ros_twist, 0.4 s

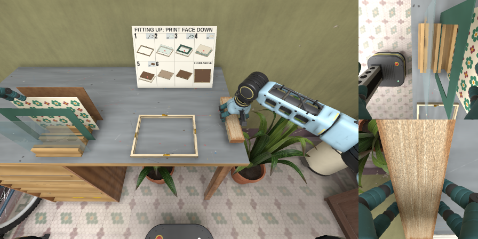R 556 -226 911, 26 0 -97, 1 100 1, 47, tips 18 -32 131, 19 32 131, -19 32 131, -19 -32 131. L 389 497 1099, 0 0 -100, 100 0 0, 112, tips 19 79 123, 19 -80 123, -19 -79 123, -19 79 123. Base. Head 0 51. Camera 124 1 1430, 62 0 -78, 0 -100 0

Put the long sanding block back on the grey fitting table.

right_twist: {linear: {x: 0.002, y: 0.001, z: -0.001}, angular: {x: 0.00, y: 0.01, z: 0.00}}
right_gripper: {position: 0.032}
right_thumb: {thumb_x: 0.000, thumb_y: 0.000, thumb_z: 0.000}
right_index: {index_x: 0.000, index_y: 0.000, index_z: 0.000}
right_middle: {middle_x: 0.000, middle_y: 0.000, middle_z: 0.000}
right_ring: {ring_x: 0.000, ring_y: 0.000, ring_z: 0.000}
left_twist: {linear: {x: 0.002, y: 0.001, z: -0.001}, angular: {x: 0.00, y: 0.00, z: 0.00}}
left_gripper: {position: 0.112}
left_thumb: {thumb_x: 0.000, thumb_y: 0.000, thumb_z: 0.000}
left_index: {index_x: 0.000, index_y: 0.000, index_z: 0.000}
left_middle: {middle_x: 0.000, middle_y: 0.000, middle_z: 0.000}
left_ring: {ring_x: 0.000, ring_y: 0.000, ring_z: 0.000}
cmd_vel: {linear: {x: 0.055, y: 0.003}, angular: {z: -0.001}}
head: {pan: 0.00, tilt: 0.00}
